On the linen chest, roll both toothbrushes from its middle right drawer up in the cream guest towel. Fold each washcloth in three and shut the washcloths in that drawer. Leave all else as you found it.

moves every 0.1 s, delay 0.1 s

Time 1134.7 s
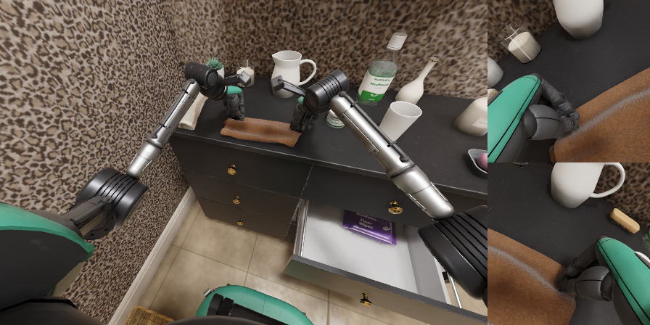C551 R538596370482598507531498595000t514542626i521551626m503548626r488547621l472549610e578571269 L496599385518598495469501405000t515458626i522448626m504450626r488453621l473451610e433581299 E518542

Rt505536483i498483492m501490494 Lm500499499l500496500
Rt505535483 Lt502485494i499509497m500504498
Lt503473487i498515493m500507496
Lt503475489i498515494m500506497
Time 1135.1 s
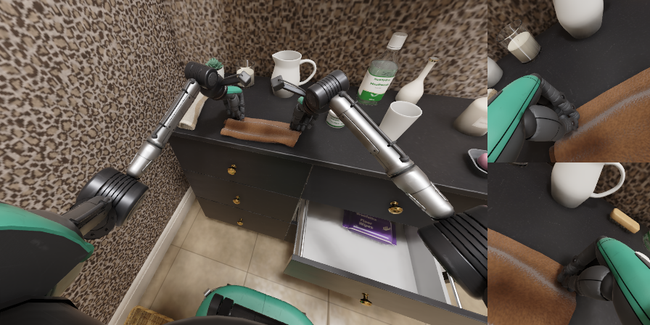C551 R538596370482598507531498595000t514550623i523552626m502547625r488547621l472549610e578571269 L496599385519598495469501405000t515456624i522448626m504450625r488449621l473447610e433580299 E518542

Rt505527486 Lt503483492i498511495m501504498
Lt503482492i498512495m501505498
Lt503485493i498511495m501504498
Lt503481491i498513494m501505497
Lt503482492i498513495
Lt504478490i498515494m501506497
Lt504476489i499517493m500507497
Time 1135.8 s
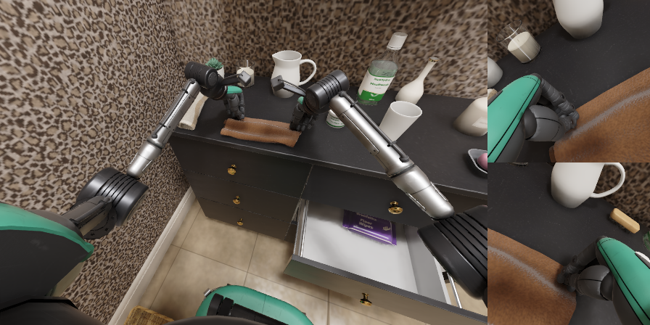C551 R538596370482598507531498595000t514553623i523551626m502547625r488547621l472549610e578571269 L496599385519598495469501405000t514454623i521447626m505450625r488449621l473447610e433580299 E518542

Lt503480491i499515494m500506497
Lt503485493i499513495m500505497
Lt502489495i499510496m500504498
Li498510496
Lt503483493i498513495m501505498
Lt503482492
Lt503483493
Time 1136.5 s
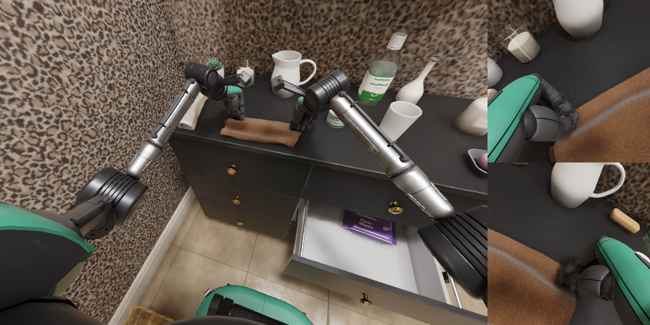C551 R538596370482598507531498595000t513554622i523551626m502547625r488547621l472549610e578571269 L496599385519598495469501405000t514453623i520447626m504450625r488449621l473447610e433580299 E518542

Lt503487495i500511496m500504498
hold
Lt503488495
Lt502489496i499510496
hold
Lt503488495
Lt503487495i499510496
Lt503486494i499511496
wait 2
Lt502489495i498510496
hold
Lt503488495i498510496
R500499500499500500500t505521489i497485493m502493496l500501500 L500499500t503489496i498509496
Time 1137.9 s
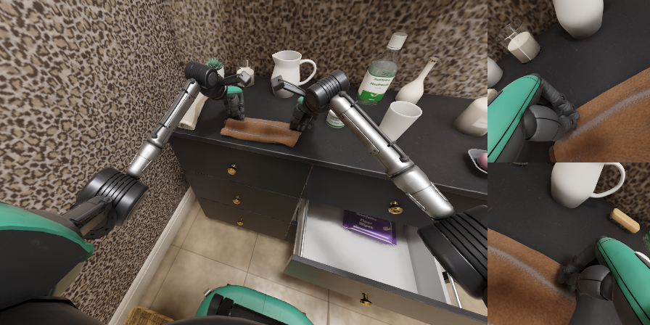C551 R538596370482598507531498595000t513554622i523551626m502547625r488547621l472549610e578571269 L496599385519598495469501405000t514454623i522448626m504450625r488449621l473447610e433580299 E518542

R500498501498500500500t503506496i497493497m502499498r499504500l500504500 L501498500499500501500t502497498i499504498m500500499r500498500l500498500
R499496502497500501500t502491502i500499499m501503500r500504500l499505500 L501496500497500502500t501506501i500495501m500495500r500495500l500495500
R500494502496500501500t503480503i502505500m501508500r500507500l500508500 L501494500496500502500t501510501i500494500m500493500r500493500l499493500
R500494503494500501500t502486503i500501500m501504500r500504500l500503500 L501494501494500502500t501508501m500495500r500496500l500496500
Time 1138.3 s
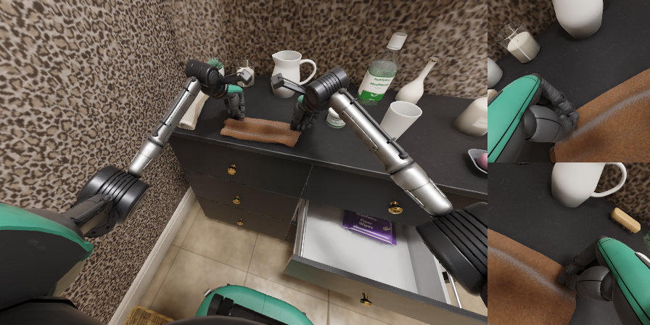C551 R537595370482598505531501595000t513554621i521552626m503549625r487550621l472552609e577570270 L496598385517598493469499405000t514455623i521446626m504448625r488447621l473445610e434580300 E518542

R500494503493500501500t501482503i500507500m501510501r500508500l501506500 L501494501493500503500t500508500i500495499m500494500r500495500l500495500
R500495502492501502500t501484504i500504500m501508501r500504500l500503500 L501495500493500503500t500504500i500498499m500497500
R500497501492501502500t501479505i500509500r500508500l500506500 L501497500493500503500t500507500i500495499m500494500r500494500l500494500
R500498501493500502500t500487503i499503500m500506501r500503500l500503500 L501499500493500503500i500496500
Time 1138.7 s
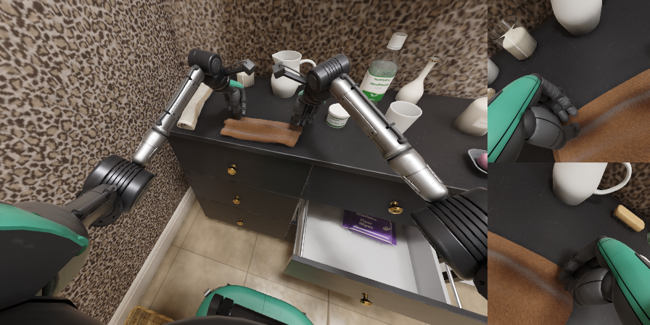C551 R537593371480598495531511594000t515547621i522557625m504554624r488557621l473559609e574565274 L496596385514598484469489406009t515465624i521440625m504441625r488440621l473438610e438576304 E518542

R500499500493500502500t500490501i499507500m500509501r500507500l500507500 L500499499493500503500t500508500i500493500m500493500r500493500l500493500
R501500499493500502500t500496500i499503500m500506500r500504500l500505500 L500500498493500503500t500504500i500496500r500496500l500496500
R500501498493500502500t500491500i500508500m500509500r500508500l500508500 L500501498492500502500t500507500i500493500m500492500r500493500l500493500
R499502498493500502500t500497500i500503500m500503500r500503500l500503500 L500503498493500502500t500504500i500496500m500496500r500496500l500496500
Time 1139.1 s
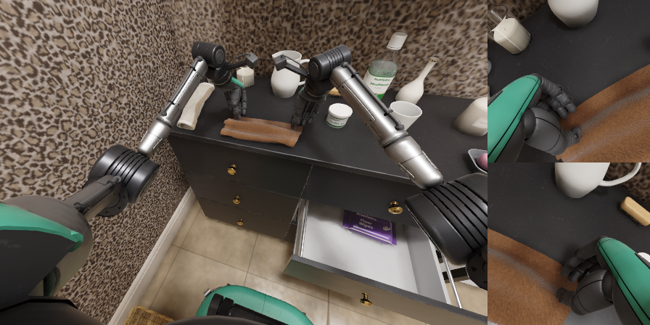C551 R537593370477596485530522593018t515530624i521563625m504563625r488564621l473566609e571561277 L496596385509596474470478407024t515472624i521434625m504434625r488434621l473432610e441572307 E518542

R499505497494500502500t500493500i500507500m500507500r500507500l500507500 L499505498494500502500t500507500i500493500m500494500r500493500l500493499
R499508498496500502500t500497500i500503500m500503500r500503500l500504500 L499507498496500502500i500496500r500496500l500496499
R500509498497500501500t500492500i500507500m500507500r500507500l500508500 L499509498497500501500t501505500i500496500m500496500r500496500l500496500
R500507499 L500507498
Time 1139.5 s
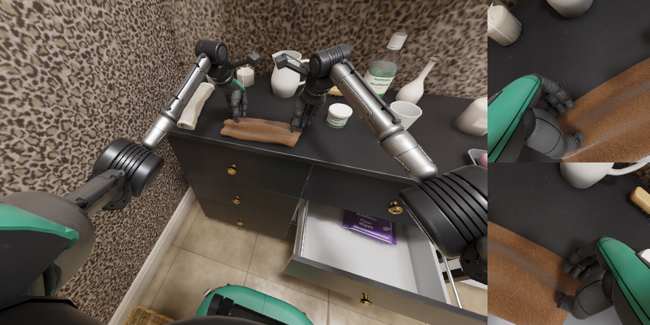C551 R536595369474594477529531591031t515524624i521570625m504570625r488571621l473573610e569559278 L496598384507594466471469410037t514479624i521427625m504427625r488427621l473425609e444570309 E518542

R500504499t500496500m500505500 L500505499499500500500m500497501r500498500
Ri500503500m500505501r500503501 Li500498500
Rm500505501r500503501 L500504500r499498501
Rr500503501 Li500499501m500496502
